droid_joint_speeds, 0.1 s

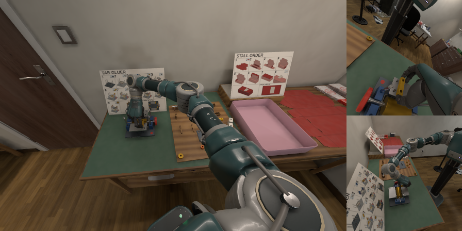R joints 82 20 -92 46 119 -100 -121, 583 -99 105, 0 1 -100, -84 54 0, 44, tips 15 18 125, 24 80 126, 6 73 125, -10 42 58, -22 41 53. Torso joints 697. Base. Head -30 47. Camera 124 -43 618, 59 -34 -73, -50 -86 0

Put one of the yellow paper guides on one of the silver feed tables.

[0.00, 0.00, 0.00, 0.00, 0.00, 0.00, 0.00, 0.68, -0.001, -0.013, -0.001, 0.000, 0.000, 0.000, 0.000, 0.000, 0.000, 0.000, 0.000, 0.000, 0.006, -0.005, 0.011, 0.000, 0.000, 0.000, 0.00, 0.00, 0.00]
